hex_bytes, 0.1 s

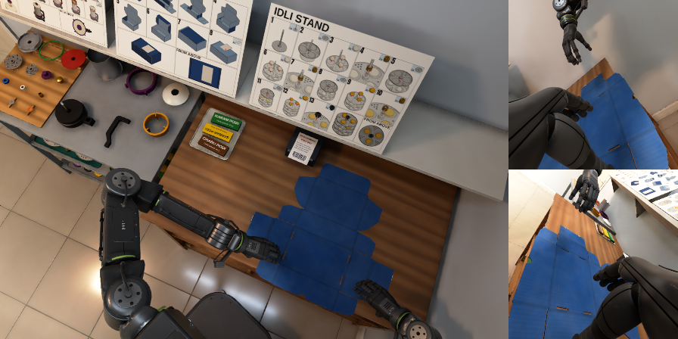R 342 1171 26, -11 99 13, -62 -17 77, 81, tips 13 -10 103, 18 89 104, 3 89 105, -11 90 102, -24 88 86. L 22 1173 157, 16 99 -5, -96 17 23, 81, tips 13 10 103, 18 -89 104, 3 -90 105, -11 -90 102, -24 -88 86. Base. Camera 2122, 0 93 36, 100 0 0

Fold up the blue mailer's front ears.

8027E887F800800800000800800800800800800800800800800800800800800800803818883800800800000800800800800800800800800800800800800800800800800800800
